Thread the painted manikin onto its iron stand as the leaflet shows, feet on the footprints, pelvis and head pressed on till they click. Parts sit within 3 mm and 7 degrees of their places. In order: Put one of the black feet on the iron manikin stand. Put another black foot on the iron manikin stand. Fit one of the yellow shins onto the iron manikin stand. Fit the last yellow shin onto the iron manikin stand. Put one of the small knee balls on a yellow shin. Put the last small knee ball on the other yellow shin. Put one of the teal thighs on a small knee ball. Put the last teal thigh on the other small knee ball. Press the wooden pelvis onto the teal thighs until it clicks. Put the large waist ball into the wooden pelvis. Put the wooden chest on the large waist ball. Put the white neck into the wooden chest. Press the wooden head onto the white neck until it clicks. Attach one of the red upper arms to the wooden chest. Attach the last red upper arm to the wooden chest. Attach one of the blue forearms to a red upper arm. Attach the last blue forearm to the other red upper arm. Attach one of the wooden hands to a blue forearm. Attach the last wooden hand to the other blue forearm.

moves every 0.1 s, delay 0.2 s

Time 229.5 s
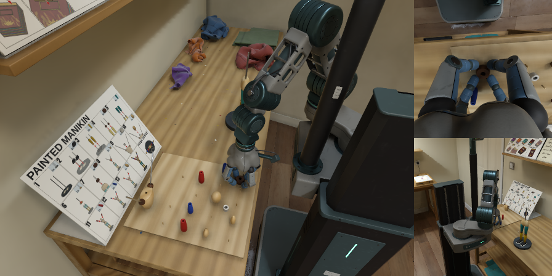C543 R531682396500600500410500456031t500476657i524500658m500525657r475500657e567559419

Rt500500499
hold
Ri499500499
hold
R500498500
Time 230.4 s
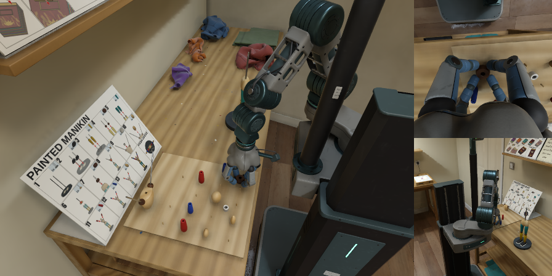C543 R531680397500600500410500456031t500476657i524500657m500525657r474500658e568558420

R500489500
R500486500
R499483499m500499500
R498482501
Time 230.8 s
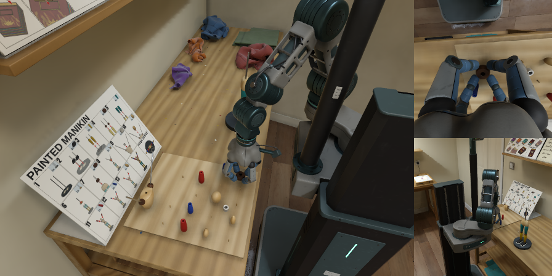C543 R531676397500600500410500456031t500476657i524500657m500525657r474500658e571556421

R496483504
R491488508
R486495511
R483499513
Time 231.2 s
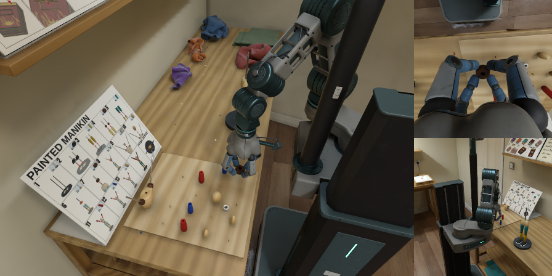C543 R528668398500600499410499456031t500476657i524500657m500525657r474500658e574554425

R481501515
R483500515
R485500514
R489502510
